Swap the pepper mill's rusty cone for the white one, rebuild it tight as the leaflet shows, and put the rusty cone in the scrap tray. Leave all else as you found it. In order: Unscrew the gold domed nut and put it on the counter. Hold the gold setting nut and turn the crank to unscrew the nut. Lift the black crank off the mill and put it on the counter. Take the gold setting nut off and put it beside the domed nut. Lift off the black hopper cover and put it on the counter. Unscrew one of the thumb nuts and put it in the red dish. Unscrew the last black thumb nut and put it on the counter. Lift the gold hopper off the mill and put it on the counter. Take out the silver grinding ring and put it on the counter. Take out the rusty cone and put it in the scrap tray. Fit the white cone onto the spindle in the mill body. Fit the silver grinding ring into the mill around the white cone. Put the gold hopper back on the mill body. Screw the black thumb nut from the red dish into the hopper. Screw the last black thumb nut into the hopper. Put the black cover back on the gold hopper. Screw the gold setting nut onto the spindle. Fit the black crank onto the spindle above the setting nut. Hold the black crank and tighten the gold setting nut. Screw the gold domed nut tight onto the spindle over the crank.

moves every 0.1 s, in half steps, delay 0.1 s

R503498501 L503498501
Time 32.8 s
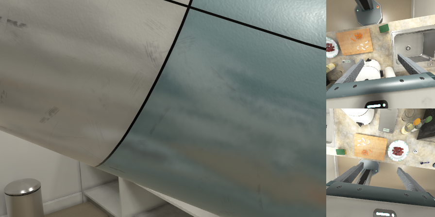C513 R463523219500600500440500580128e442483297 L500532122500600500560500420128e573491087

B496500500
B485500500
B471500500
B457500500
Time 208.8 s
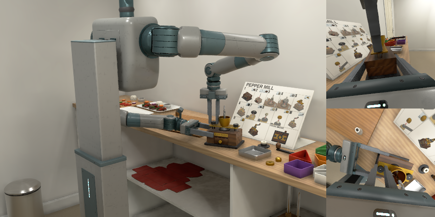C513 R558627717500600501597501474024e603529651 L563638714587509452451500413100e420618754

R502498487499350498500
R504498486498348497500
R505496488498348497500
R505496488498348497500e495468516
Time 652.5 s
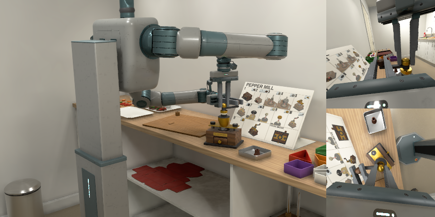C513 R570605711500600500403500476024e607528635 L591601715559500419419501441022e466601773

R497502499500588500500
R497502499500624500500
R497502499500642500500
R497502499500648500500
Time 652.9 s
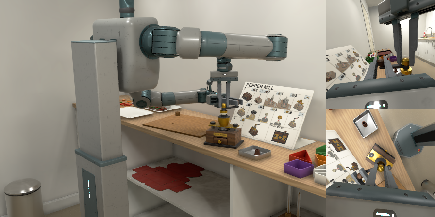C513 R570605711500600500401500511024e607529635 L591601715559500419419501441022e466601773

R497502499500650500500e497518499
R497502499500650500500e497518499
R497502499500650500500e497518499
R497502499500652500500e497520499
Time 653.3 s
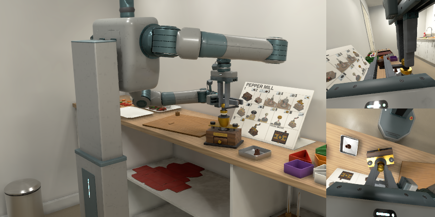C513 R570605711500600500431500572024e606532635 L591601715559500419419501441022e466600773

R498502501500652500500e497522499
R498502501500652500500e497522499
R498502501502650499500
R497502499502650499500
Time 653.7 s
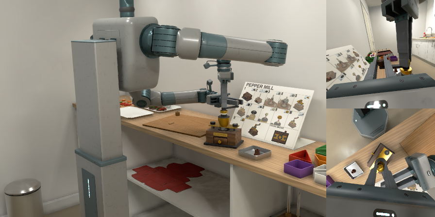C513 R570605711500600499515501599024e606534634 L591601715559500419419501441022e466600773

R497500499502652499500
R497500499502652499500
R498500501500652500500
R498500501500650500500e496522500
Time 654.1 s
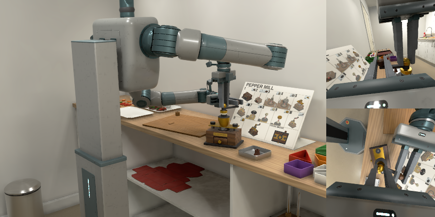C513 R570605711500600500582500558024e606538634 L591601715559500419419501441022e466601773

R498500501500650500500e496520500
R498500501500652500500e496520500
R497500499502652499500e495524498
R497500499502652499500e495526498
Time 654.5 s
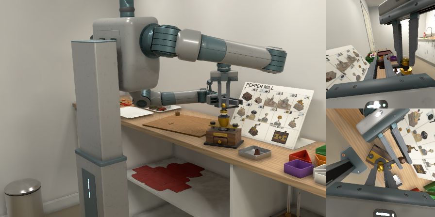C513 R570605711500600500600500491024e605541634 L591601715559500419419501441022e466600773

R497500499500650500500e495526498
R498500501500650500500
R498500501500650500500
R498500501500650500500
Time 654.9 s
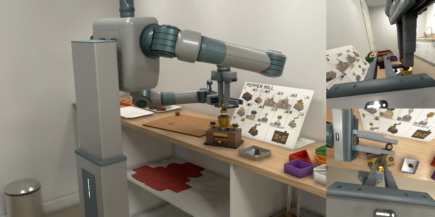C513 R570605711500600500553500415024e604545634 L591601715559500419419501441022e466600773

R497500499502650499500
R497500499502650499500
R497500499502642499500e492526498
R496500500502604499500
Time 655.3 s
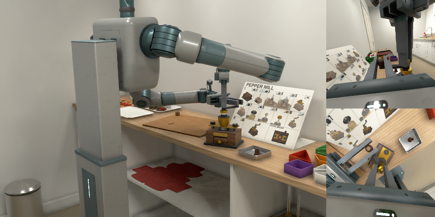C513 R570605711500600499475499403024e603549634 L591601715559500419419501441022e466600773

R497500502502560499500
hold
R498500501
hold
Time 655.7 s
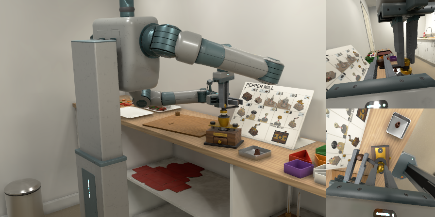C513 R570605711500600500435500424024e602551634 L591601715559500419419501441022e466600773

hold
hold
R497500499500500500515
R497500499500500500508
hold
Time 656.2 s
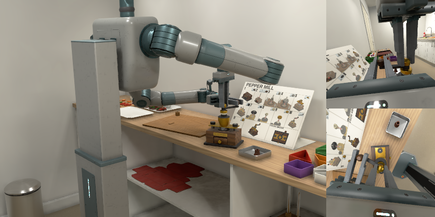C513 R570605711500600500435500424033e602552634 L591601715559500419419501441022e466600773

hold
R497496499502492499500
R497496499502456499500
R497496499500412500500
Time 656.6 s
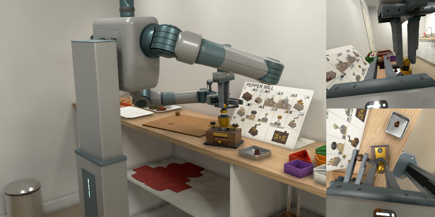C513 R570605711500600500435500424032e602552634 L591601715559500419419501441022e466600773

R497498499500376500500
R497498499500360500500
R497498499500354500500
R497498499500352500500e509470500
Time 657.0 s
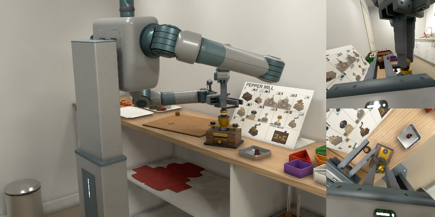C513 R570605711500600500474500403032e603549634 L591601715559500419419501441022e466600773

R497498499500350500500
R499498498500350500500
R499498498500350500500
R499498498500350500500
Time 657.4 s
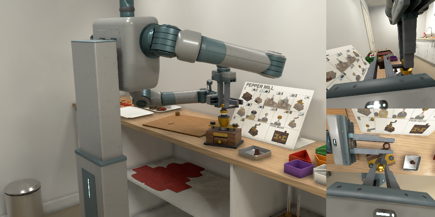C513 R570605711500600500560500420032e604545634 L591601715559500419419501441022e466600773

R497498499500350500500
R497498499500350500500
R498498501500352500500e506474506
R498498501500352500500e505472504
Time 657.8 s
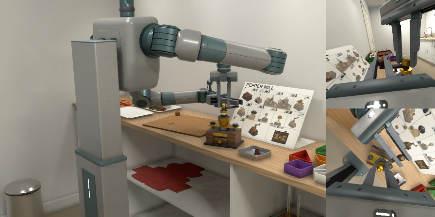C513 R570605711500600500598500479032e605541633 L591601715559500419419501441022e466600773

R497498499502352499500
R497498499502350499500
R496498498502350499500
R498498497499350498500
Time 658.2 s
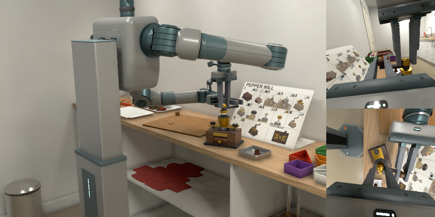C513 R570605711499600500583500556032e606537634 L591601716559500419419501441022e466600772

R497498499499350498500
R498498501500350500500
R498498501500350500500
R497498499500350500500e504478502
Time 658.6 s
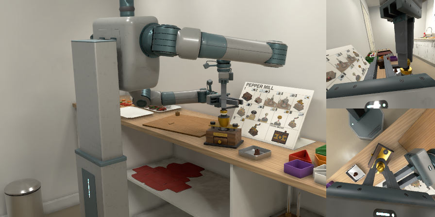C513 R570605711500600500506500600032e606535634 L591601715559500419419501441022e466600772

R497498499502352499500
R497498499502352499500
R497498499500352500500
R499496498500350500500
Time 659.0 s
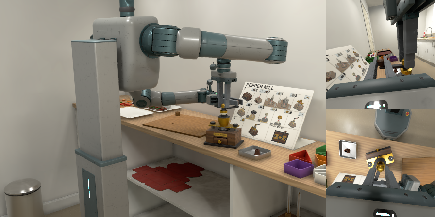C513 R570605711500600500432500574032e606532635 L591601715559500419419501441022e466600772

R497496499500350500500
R497498499500358500500
R497498499500396500500
R497498499500438500500
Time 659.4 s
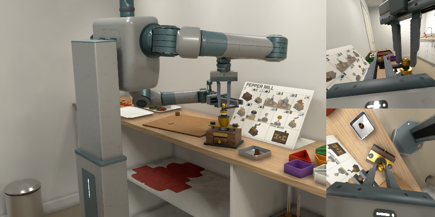C513 R570605711500600500401500512032e607529635 L591601715559500419419501441022e466600772

hold
R497498499500492500478
hold
hold
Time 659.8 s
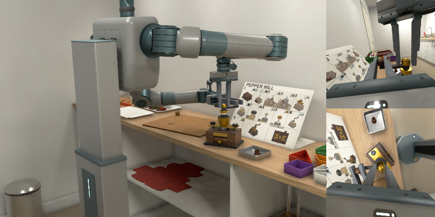C513 R570605711500600500403500476032e607529635 L591601715559500419419501441022e466600772

hold
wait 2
R499500498500508500500
R499500498500544500500e500500500
R499500498500588500500
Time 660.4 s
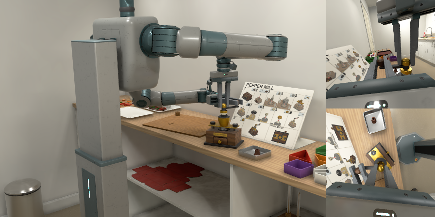C513 R570605711500600500403500477025e607529635 L591601715559500419419501441022e466600773

R499500498500624500500
R497500499500640500500
R497500499500646500500
R497500499500648500500
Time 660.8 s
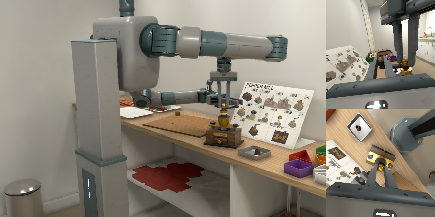C513 R570605711500600500402500521025e607530634 L591601715559500419419501441022e466600772

R497500499500650500500e498518501
R496500500500650500500e498516501
R497500502501650502500e497516499
R497500502501650502500
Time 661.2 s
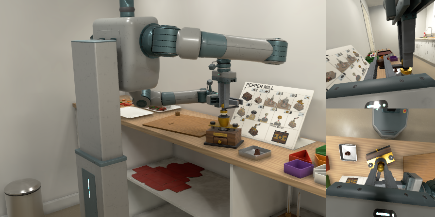C513 R570605711500600500456500590025e606533634 L591601715559500419419501441022e466600773

R497500502501650502500
R498500501502650499500
R498500501502648499500
R498500501502648499500
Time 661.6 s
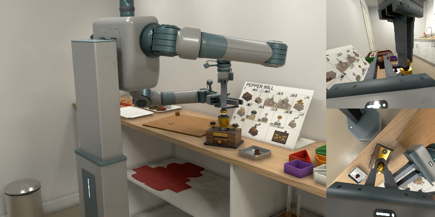C513 R570605711500600499535501594025e606535634 L591601715559500419419501441022e466600772

R498500501502650499500e498520497
R498500501502650499500
R498500501502650499500
R498500501502650499500
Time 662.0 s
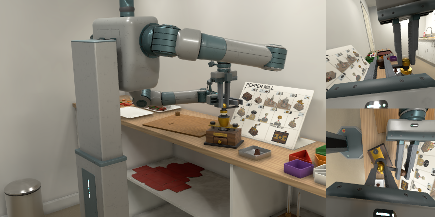C513 R570605711500600500592500540025e605539634 L591601715559500419419501441022e466600773

R499500498502650499500
R499500498500650500500
R499500498500650500500e495524498
R497502499500650500500e495522498
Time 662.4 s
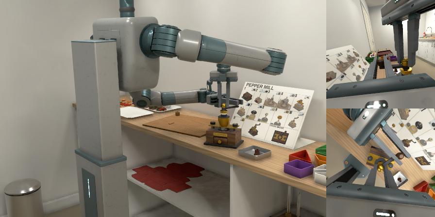C513 R570605711500600500592500461025e605543634 L591601715559500419419501441022e466600773

R497502499500650500500
R497502499500650500500
R498502501500650500500
R498500501502650499500
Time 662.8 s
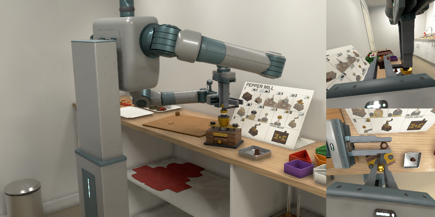C513 R570605711500600500535500406025e604546634 L591601715559500419419501441022e466600772

R498500501502648499500e493528499
R498500501502642499500
R498500501502604499500
R498500501502562499500
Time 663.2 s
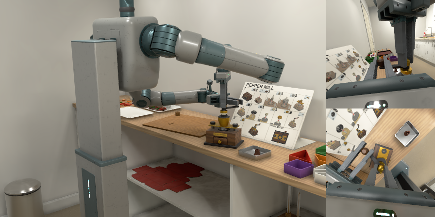C513 R570605711500600499457499410025e602550634 L591601715559500419419501441022e466600773

hold
hold
hold
hold
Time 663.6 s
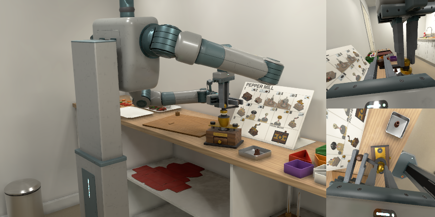C513 R570605711500600499434499425025e602552634 L591601715559500419419501441022e466600773

hold
R497500499502498499514
R497500499502498499508
hold
